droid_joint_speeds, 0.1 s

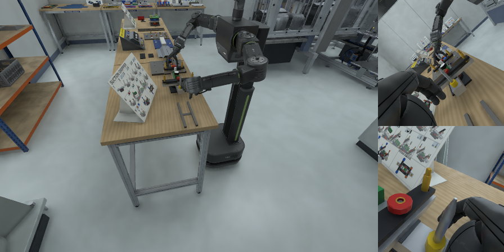R joints 90 77 -117 125 49 -28 70, 442 -219 979, -4 40 -91, 99 11 0, 64, tips 12 1 104, 20 78 105, 5 77 105, -9 34 55, -18 33 49. L joints 83 77 -93 82 148 -80 -95, 445 355 1070, -1 -34 -94, -1 94 -34, 52, tips 13 -7 105, 20 -71 106, 6 -72 105, -9 -34 55, -18 -33 50. Torso joints 806. Base. Camera 655 1177 1595, -19 -71 -67, -97 23 2

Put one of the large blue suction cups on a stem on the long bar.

[0.19, 0.19, -0.02, 0.01, 0.50, -0.04, -0.50, 0.20, 0.000, 0.000, 0.000, 0.000, 0.000, 0.000, 0.000, 0.000, 0.000, 0.000, 0.000, 0.000, 0.000, 0.000, 0.000, 0.00, 0.00, 0.00, 0.00, 0.00, 0.00, 0.00, 0.35, 0.000, 0.000, 0.000, 0.000, 0.000, 0.000, 0.000, 0.000, 0.000, 0.000, 0.000, 0.000, 0.000, 0.000, 0.000, 0.000, 0.000, 0.000, 0.00]
